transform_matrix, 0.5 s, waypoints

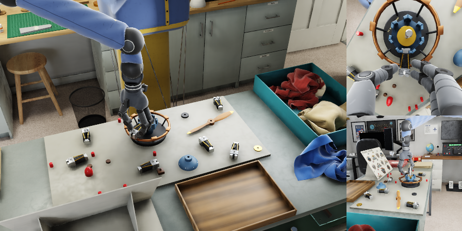R 740 -283 102, 3 -4 -100, 79 61 0, 30, tips 0 -26 176, 15 27 178, -15 27 178. Base. Camera 1808 -509 1014, -74 26 -62, 35 94 -1
matrix: -0.611 0.791 0.028 0.740 0.790 0.611 -0.039 -0.283 -0.048 -0.002 -0.999 0.102; gripper: 0.030; thumb: 0.000 -0.026 0.176; index: 0.015 0.027 0.178; middle: -0.015 0.027 0.178
base: 0.000 0.000 0.000

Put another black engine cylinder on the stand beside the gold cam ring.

matrix: -0.611 0.792 0.027 0.777 0.790 0.611 -0.040 -0.222 -0.048 -0.004 -0.999 0.179; gripper: 0.049; thumb: 0.000 -0.037 0.176; index: 0.015 0.035 0.178; middle: -0.015 0.035 0.178
